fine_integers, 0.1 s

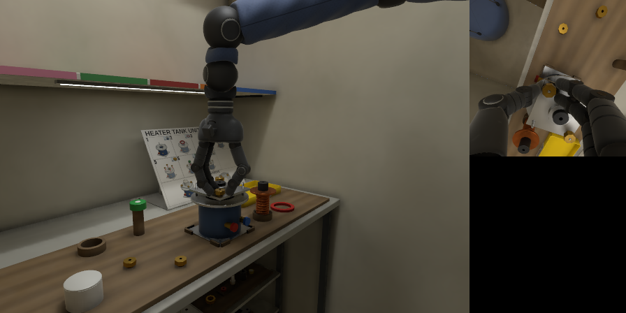R 830 -154 156, 0 0 -100, 94 34 0, 24, tips 0 -24 176, 15 23 178, -15 23 178. Base. Camera 369 310 344, 66 -73 -17, -74 -67 1
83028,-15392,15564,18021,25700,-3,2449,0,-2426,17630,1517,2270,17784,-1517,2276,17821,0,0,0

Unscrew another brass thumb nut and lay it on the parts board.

83041,-15384,15548,18020,25704,-8,1770,0,-2032,17630,1517,1872,17783,-1517,1779,17819,4,5,2
